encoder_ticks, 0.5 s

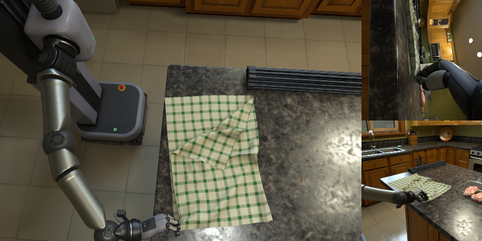R joints 114 79 51 33 -3 -57 -120, 502 -644 937, 65 -26 -71, 70 58 42, 0, tips 15 44 100, 19 47 106, 4 43 104, -11 40 102. Torso joints 661. Camera 519 -581 1767, -2 32 -95, 100 7 0
3340,2942,2624,2425,2017,1404,686,0,15,44,100,19,47,106,4,43,104,-11,40,102,661

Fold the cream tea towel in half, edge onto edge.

3329,2940,2626,2413,2028,1395,679,31,12,14,105,17,62,105,3,62,105,-11,57,102,661
